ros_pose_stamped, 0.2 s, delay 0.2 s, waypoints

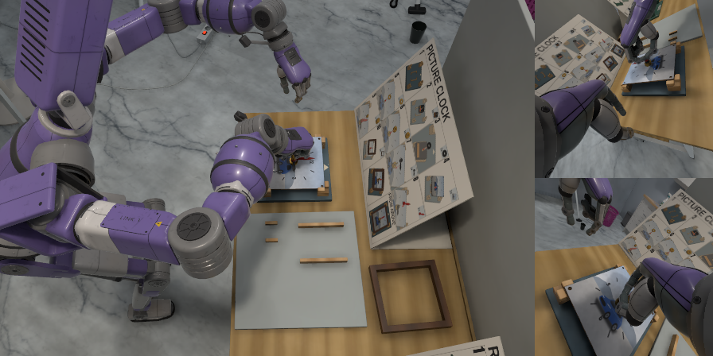R 582 -35 62, 0 0 -100, 94 34 0, 0, tips 21 40 104, 19 51 105, 6 45 62, -10 43 56. L 616 152 77, 0 -1 -100, -49 87 -1, 16, tips 15 -25 125, 15 -68 125, 6 -43 74, -10 -41 66. Base. Camera 441 -651 1043, 6 50 -86, 98 -18 -4
right_pose: {position: {x: 0.5823, y: -0.0351, z: 0.0618}, orientation: {x: -0.575, y: -0.818, z: -0.001, w: 0.000}}
right_gripper: {position: 0.0000}
right_thumb: {thumb_x: 0.0209, thumb_y: 0.0397, thumb_z: 0.1040}
right_index: {index_x: 0.0195, index_y: 0.0514, index_z: 0.1054}
right_middle: {middle_x: 0.0065, middle_y: 0.0454, middle_z: 0.0623}
right_ring: {ring_x: -0.0103, ring_y: 0.0430, ring_z: 0.0557}
left_pose: {position: {x: 0.6162, y: 0.1515, z: 0.0769}, orientation: {x: 0.255, y: -0.967, z: 0.003, w: 0.000}}
left_gripper: {position: 0.0157}
left_thumb: {thumb_x: 0.0150, thumb_y: -0.0252, thumb_z: 0.1245}
left_index: {index_x: 0.0147, index_y: -0.0683, index_z: 0.1254}
left_middle: {middle_x: 0.0059, middle_y: -0.0434, middle_z: 0.0744}
left_ring: {ring_x: -0.0097, ring_y: -0.0407, ring_z: 0.0660}
base: {forward: 0.0000, left: 0.0000, turn_left: 0.000}

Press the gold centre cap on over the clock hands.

right_pose: {position: {x: 0.5827, y: -0.0379, z: 0.0630}, orientation: {x: -0.577, y: -0.817, z: 0.000, w: 0.000}}
right_thumb: {thumb_x: 0.0188, thumb_y: 0.0485, thumb_z: 0.1005}
right_index: {index_x: 0.0205, index_y: 0.0433, index_z: 0.1021}
right_ring: {ring_x: -0.0102, ring_y: 0.0422, ring_z: 0.0560}
left_pose: {position: {x: 0.6155, y: 0.1509, z: 0.0776}, orientation: {x: 0.251, y: -0.968, z: 0.002, w: -0.001}}
left_gripper: {position: 0.0154}
left_thumb: {thumb_x: 0.0153, thumb_y: -0.0259, thumb_z: 0.1246}
left_index: {index_x: 0.0144, index_y: -0.0680, index_z: 0.1253}
left_middle: {middle_x: 0.0058, middle_y: -0.0436, middle_z: 0.0747}
left_ring: {ring_x: -0.0097, ring_y: -0.0407, ring_z: 0.0652}
base: {forward: -0.0004, left: 0.0005, turn_left: -0.001}
